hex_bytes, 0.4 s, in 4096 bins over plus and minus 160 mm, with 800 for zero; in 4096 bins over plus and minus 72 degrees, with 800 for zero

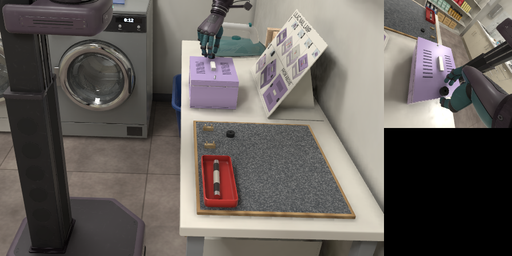R 102 552 1514, 0 100 1, -52 1 -86, 40, tips 15 19 124, 24 74 125, 6 74 125, -10 41 61, -21 40 55. Base. Camera 685, 3 50 86, 100 -5 0

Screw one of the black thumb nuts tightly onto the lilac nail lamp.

80D7FB7FB7FD80328097080080080080080080080080080080180180C7FF7FE810800800800
